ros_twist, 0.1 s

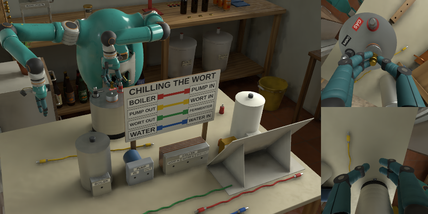R 391 -454 973, 0 0 -100, -100 -9 0, 21, tips 0 -20 146, 12 19 147, -12 18 146. L 403 -119 1057, -2 3 -100, 77 63 0, 8, tips 0 13 145, 12 -12 146, -12 -13 147. Base. Camera 1815 -509 1877, -76 35 -55, 40 91 2

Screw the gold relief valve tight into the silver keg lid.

right_twist: {linear: {x: 0.000, y: 0.000, z: 0.000}, angular: {x: 0.00, y: 0.00, z: 0.00}}
right_gripper: {position: 0.021}
right_thumb: {thumb_x: 0.000, thumb_y: 0.000, thumb_z: 0.000}
right_index: {index_x: 0.000, index_y: 0.000, index_z: 0.000}
right_middle: {middle_x: 0.000, middle_y: 0.000, middle_z: 0.000}
left_twist: {linear: {x: 0.010, y: -0.020, z: -0.033}, angular: {x: 0.00, y: 0.00, z: 0.00}}
left_gripper: {position: 0.000}
left_thumb: {thumb_x: 0.000, thumb_y: 0.000, thumb_z: 0.000}
left_index: {index_x: 0.000, index_y: 0.000, index_z: 0.000}
left_middle: {middle_x: 0.000, middle_y: 0.000, middle_z: 0.000}
cmd_vel: {linear: {x: 0.000, y: 0.000}, angular: {z: 0.00}}
